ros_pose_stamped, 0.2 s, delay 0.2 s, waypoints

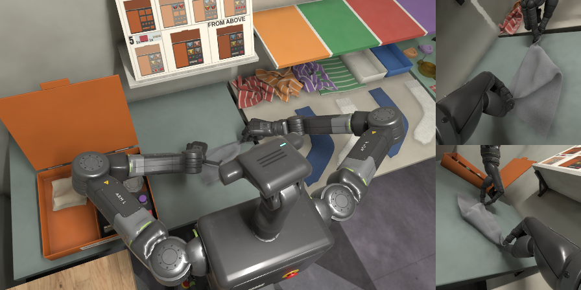R 447 -186 834, 21 38 -90, 42 80 44, 0, tips 11 42 124, 18 49 125, 6 45 62, -10 43 56, -22 42 51. L 415 14 827, 2 -1 -100, -88 48 -2, 0, tips 15 -39 123, 17 -54 124, 7 -45 63, -10 -43 56, -22 -42 51. Base. Camera -114 215 1901, 46 -23 -86, -34 -94 7
right_pose: {position: {x: 0.4469, y: -0.1857, z: 0.8345}, orientation: {x: 0.235, y: 0.946, z: 0.217, w: 0.055}}
right_gripper: {position: 0.0000}
right_thumb: {thumb_x: 0.0107, thumb_y: 0.0420, thumb_z: 0.1243}
right_index: {index_x: 0.0182, index_y: 0.0492, index_z: 0.1250}
right_middle: {middle_x: 0.0062, middle_y: 0.0453, middle_z: 0.0625}
right_ring: {ring_x: -0.0100, ring_y: 0.0433, ring_z: 0.0556}
right_little: {little_x: -0.0220, little_y: 0.0421, little_z: 0.0510}
left_pose: {position: {x: 0.4154, y: 0.0135, z: 0.8266}, orientation: {x: -0.511, y: 0.859, z: -0.008, w: 0.007}}
left_gripper: {position: 0.0000}
left_thumb: {thumb_x: 0.0152, thumb_y: -0.0388, thumb_z: 0.1226}
left_index: {index_x: 0.0169, index_y: -0.0535, index_z: 0.1238}
left_middle: {middle_x: 0.0066, middle_y: -0.0447, middle_z: 0.0632}
left_ring: {ring_x: -0.0098, ring_y: -0.0427, ring_z: 0.0557}
left_little: {little_x: -0.0218, little_y: -0.0422, little_z: 0.0508}
base: {forward: 0.0000, left: 0.0000, turn_left: 0.000}

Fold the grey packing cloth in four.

right_pose: {position: {x: 0.4467, y: -0.1862, z: 0.8345}, orientation: {x: 0.236, y: 0.946, z: 0.214, w: 0.055}}
right_thumb: {thumb_x: 0.0167, thumb_y: 0.0548, thumb_z: 0.1196}
right_index: {index_x: 0.0192, index_y: 0.0381, index_z: 0.1203}
right_middle: {middle_x: 0.0062, middle_y: 0.0450, middle_z: 0.0627}
right_ring: {ring_x: -0.0100, ring_y: 0.0432, ring_z: 0.0555}
right_little: {little_x: -0.0214, little_y: 0.0413, little_z: 0.0516}
left_pose: {position: {x: 0.4159, y: 0.0130, z: 0.8428}, orientation: {x: -0.511, y: 0.859, z: -0.008, w: 0.007}}
left_thumb: {thumb_x: 0.0163, thumb_y: -0.0446, thumb_z: 0.1206}
left_index: {index_x: 0.0176, index_y: -0.0479, index_z: 0.1215}
left_middle: {middle_x: 0.0065, middle_y: -0.0447, middle_z: 0.0631}
left_ring: {ring_x: -0.0097, ring_y: -0.0421, ring_z: 0.0562}
left_little: {little_x: -0.0212, little_y: -0.0414, little_z: 0.0515}
base: {forward: -0.0006, left: 0.0000, turn_left: 0.000}
